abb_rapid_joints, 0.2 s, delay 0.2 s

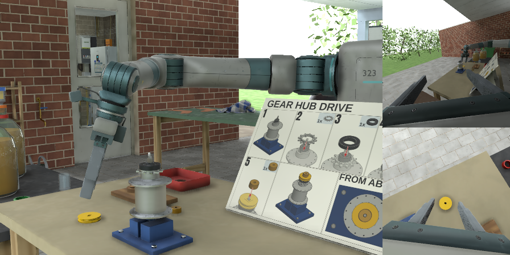R joints 96 60 -98 83 -104 81 76, 692 -551 74, 21 -22 -95, -77 -63 -2, 75. L joints 43 42 7 87 -67 87 -42, 652 355 302, 35 -93 -10, -93 -35 4, 128. Torso joints 604. Base. Camera 1398 176 333, -84 -53 -12, -53 85 -1
T_ROB_R: MoveAbsJ [95.7,60.1,-98.3,83.5,-103.9,80.7,75.8], vmax, fine, tool0;
T_ROB_R: g_MoveTo 74.8;
T_ROB_L: MoveAbsJ [43.2,42.0,7.4,86.8,-66.8,87.4,-42.2], vmax, fine, tool0;
T_ROB_L: g_MoveTo 128.0;
Set_torso [604.2];
Set_base [0.0,0.0,0.0];

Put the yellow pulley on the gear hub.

T_ROB_R: MoveAbsJ [94.1,60.6,-99.1,85.5,-107.0,78.2,73.2], vmax, fine, tool0;
T_ROB_R: g_MoveTo 69.8;
